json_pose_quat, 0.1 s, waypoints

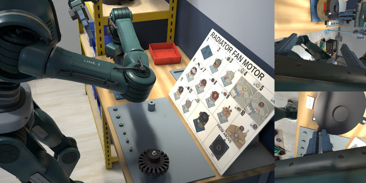R 368 -25 123, 1 1 -100, 88 47 1, 10. L 289 247 178, 19 -79 -59, -24 -62 75, 110. Base. Camera 139 -965 711, 24 78 -57, 96 -29 1
{"right": {"position": [0.368, -0.025, 0.123], "rotation": [0.003, 0.513, 0.858, 0.005], "gripper": 0.010}, "left": {"position": [0.289, 0.247, 0.178], "rotation": [0.432, 0.889, -0.066, 0.138], "gripper": 0.110}, "base": [0.000, 0.000, 0.000]}

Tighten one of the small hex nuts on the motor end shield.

{"right": {"position": [0.369, -0.025, 0.123], "rotation": [0.003, 0.511, 0.860, 0.006], "gripper": 0.016}, "base": [0.000, -0.001, 0.001]}
